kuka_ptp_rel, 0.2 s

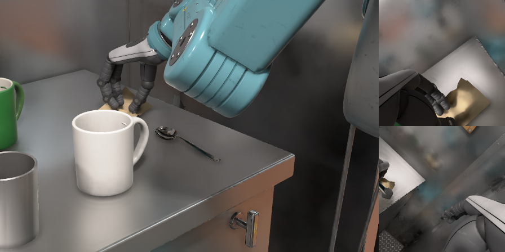R joints 20 -5 -27 130 -14 -115 18, 398 -97 216, 0 0 -100, 100 0 0, 96, tips 15 -12 123, 21 106 124, 4 106 125. L joints 31 14 -49 83 -13 -75 71, 535 148 29, 16 7 -99, -92 -36 -17, 14, tips 15 -32 124, 21 -60 125, 4 -62 125. Torso joints 464. Camera -209 740 400, 65 -65 -40, -70 -71 2

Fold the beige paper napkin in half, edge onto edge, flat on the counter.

L: PTP_REL {A1 -0.54, A2 -0.12, A3 -0.29, A4 -1.23, A5 -1.29, A6 1.88, A7 1.06}
L: GRIP(13.8)
L: SET_index({index_x 0.0, index_y -1.4, index_z 0.3})
